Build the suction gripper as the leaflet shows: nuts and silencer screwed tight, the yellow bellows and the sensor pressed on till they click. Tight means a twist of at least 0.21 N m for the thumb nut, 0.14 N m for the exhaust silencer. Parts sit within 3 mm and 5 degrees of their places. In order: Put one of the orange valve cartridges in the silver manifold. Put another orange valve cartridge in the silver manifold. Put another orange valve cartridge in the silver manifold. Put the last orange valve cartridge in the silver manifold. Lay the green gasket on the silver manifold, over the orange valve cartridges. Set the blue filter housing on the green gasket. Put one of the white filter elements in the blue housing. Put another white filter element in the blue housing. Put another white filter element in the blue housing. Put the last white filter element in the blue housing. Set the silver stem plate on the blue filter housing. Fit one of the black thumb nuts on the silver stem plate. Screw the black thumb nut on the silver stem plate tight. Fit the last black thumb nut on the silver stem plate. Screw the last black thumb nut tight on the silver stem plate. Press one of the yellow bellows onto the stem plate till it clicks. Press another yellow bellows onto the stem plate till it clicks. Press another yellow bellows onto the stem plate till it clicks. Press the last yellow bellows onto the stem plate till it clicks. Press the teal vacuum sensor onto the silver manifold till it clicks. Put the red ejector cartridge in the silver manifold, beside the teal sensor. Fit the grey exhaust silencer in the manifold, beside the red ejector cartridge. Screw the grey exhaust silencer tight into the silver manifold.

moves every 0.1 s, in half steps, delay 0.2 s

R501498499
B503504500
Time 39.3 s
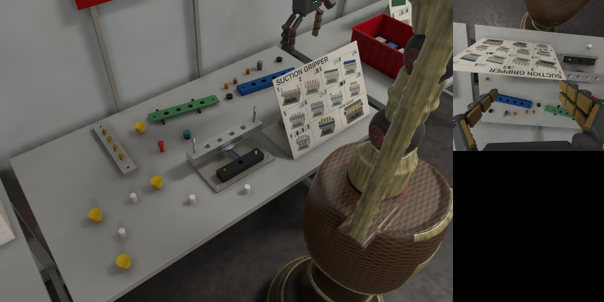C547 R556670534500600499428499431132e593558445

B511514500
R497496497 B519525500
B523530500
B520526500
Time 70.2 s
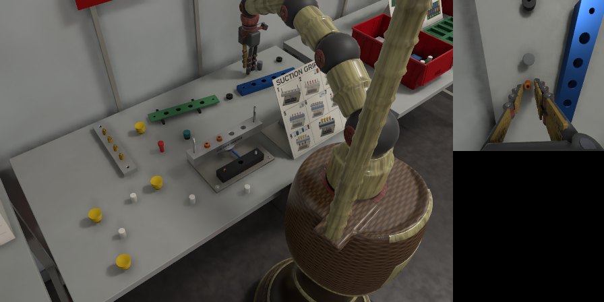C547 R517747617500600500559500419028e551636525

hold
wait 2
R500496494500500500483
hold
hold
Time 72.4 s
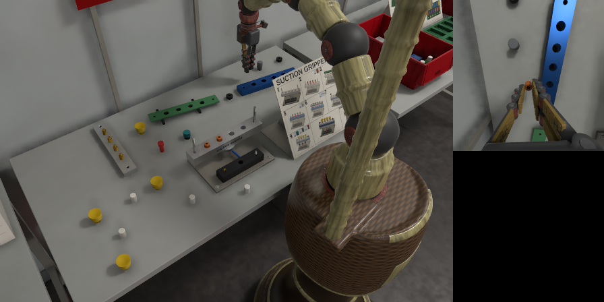C547 R514735597499600501559501419017e550613512

R481476389
R483476388
R483476388
R483474388
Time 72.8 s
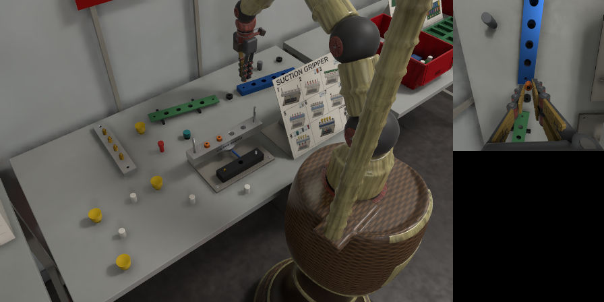C547 R511731575500600501559501419017e549598499

R481476389
R481476389
R481476389
R481476389
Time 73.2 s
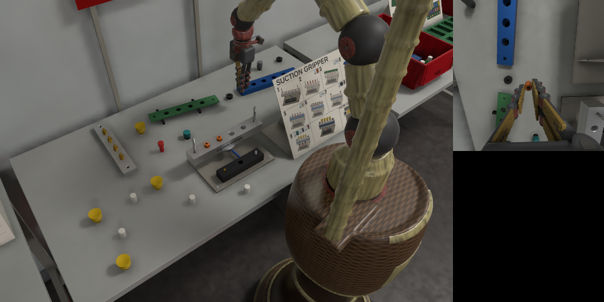C547 R507727552500600501559501419017e549587485

R483476388
R483476388
R483476390
R483478390
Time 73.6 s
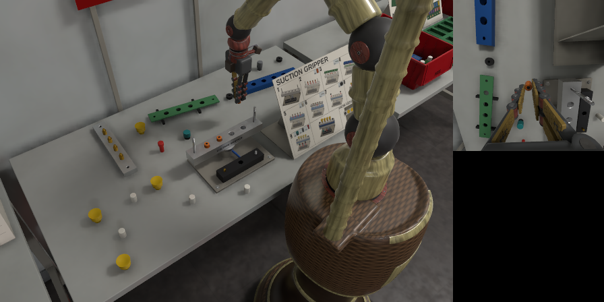C547 R503722529500600501558501419017e550578470

R483480390
R483482390
R485492403
R487502419
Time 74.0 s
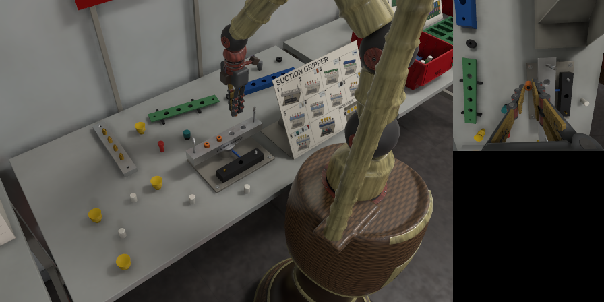C547 R500719506501600501559501419017e551572457

R491510444
R494512468
R499510486
R503504494
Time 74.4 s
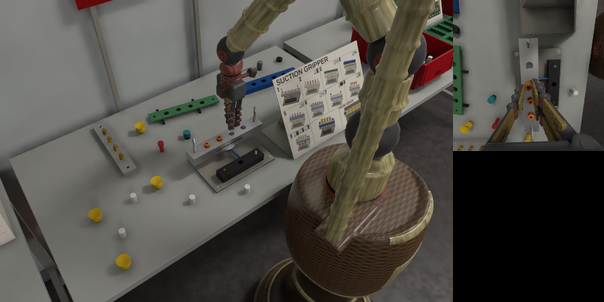C547 R498721493501600500559500419017e551571452

hold
hold
hold
hold
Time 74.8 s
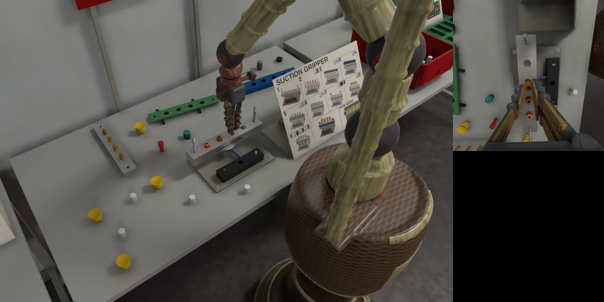C547 R498722493500600500559500419017e551572452

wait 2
R503498503
R504498504
hold
R504498501
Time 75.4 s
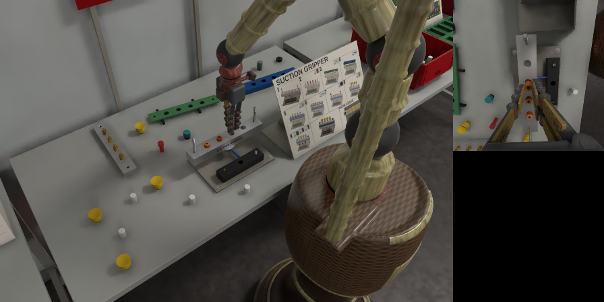C547 R498722493500600500559500419017e550572452

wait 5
R501498499
R500502497
R500506497
R501508499
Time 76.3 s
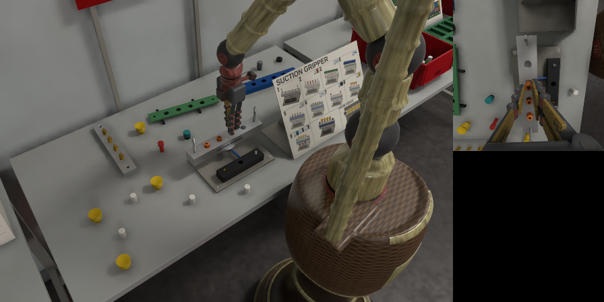C547 R498722493500600500559500419017e550572452

R501508499
R503506500
R503506500
R503506500
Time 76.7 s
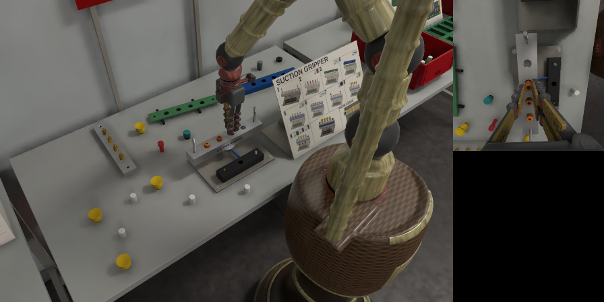C547 R497724493501600500559499419017e549573453

R503508500
R503510500
R503508500
R503506500
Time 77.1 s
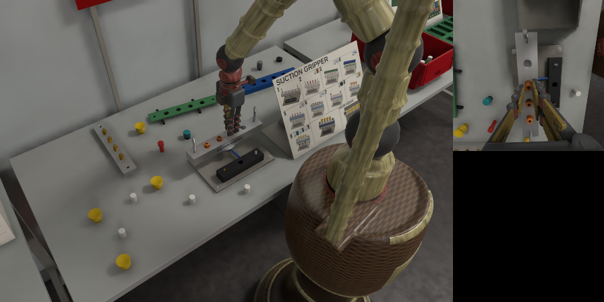C547 R498726493501600500559500419017e548574454

R503504500
hold
hold
R503500500500500500520
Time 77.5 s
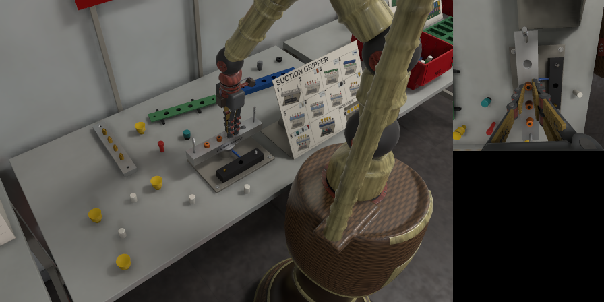C547 R498728493501600500559500419017e547575455

hold
hold
hold
hold
hold
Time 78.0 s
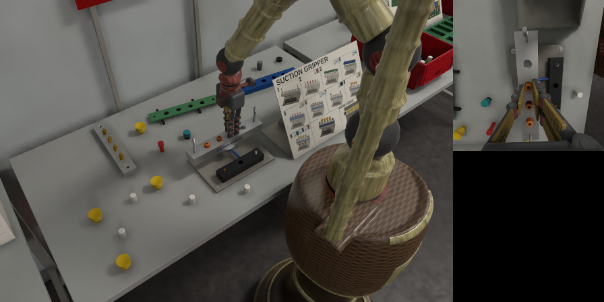C547 R498728493501600500559499419023e547575455

hold
hold
R503494500
R501490501
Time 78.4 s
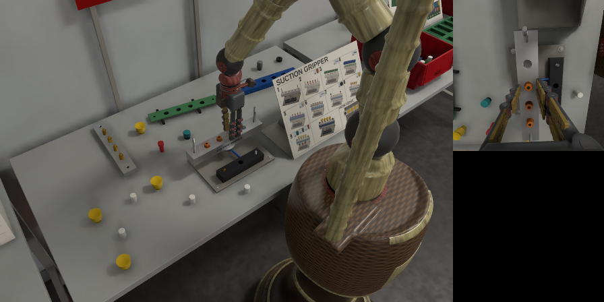C547 R498728493501600500559500419037e547575455

R503476503
R504456504
R511436521
R521422543
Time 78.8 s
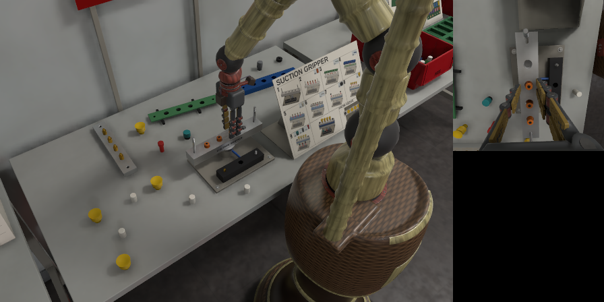C547 R497724493500600500559500419037e549573453

R530422568
R538430583
R549450592
R557476595
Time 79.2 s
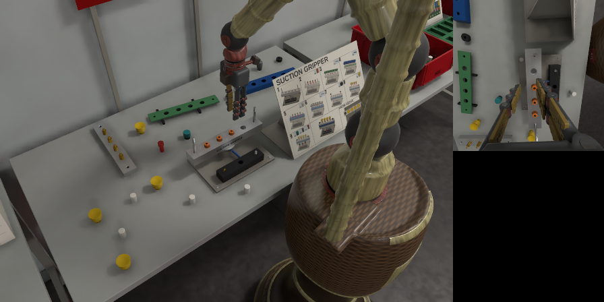C547 R503709505500600500559500419037e557568452

R563498594
R569516591
R574524588
R581528584
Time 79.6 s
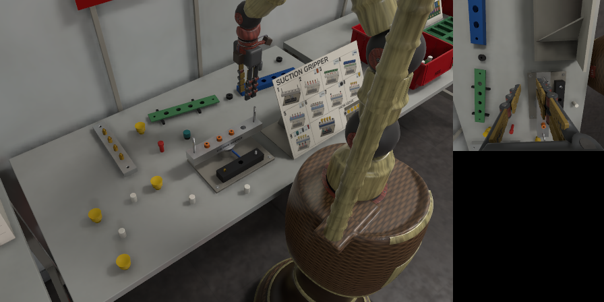C547 R514707525500600499559499419037e560569461

R583528578
R586530575
R587530570
R589528569
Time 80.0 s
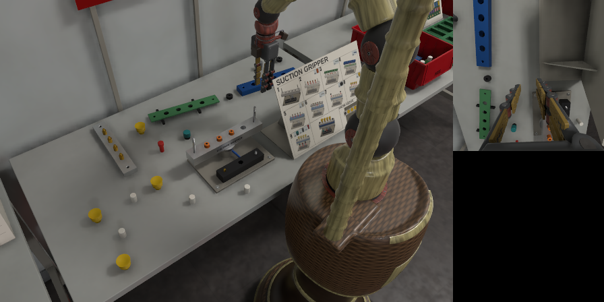C547 R530713541500600499559499419037e564574472

R590528567
R591528566
R593530565
R594530563
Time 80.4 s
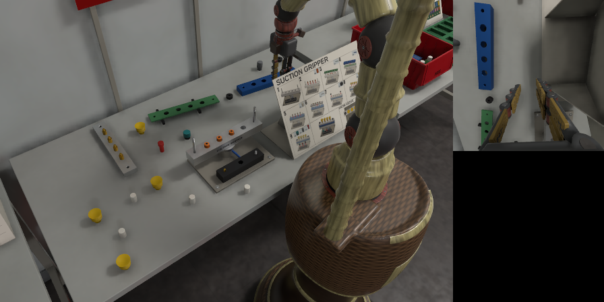C547 R548719556499600499559500419037e570579482

R592528562
R592528562
R591528563
R591530563
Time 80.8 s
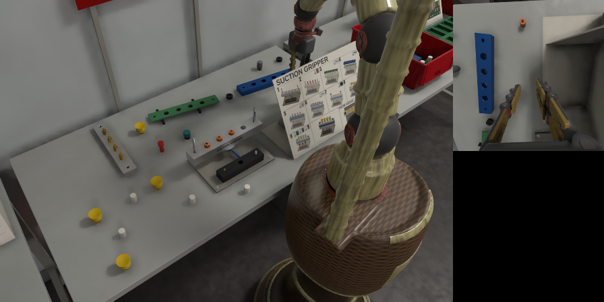C547 R567726569499600499559500419037e578585493

R590530565
R588528566
R580530564
R568532556
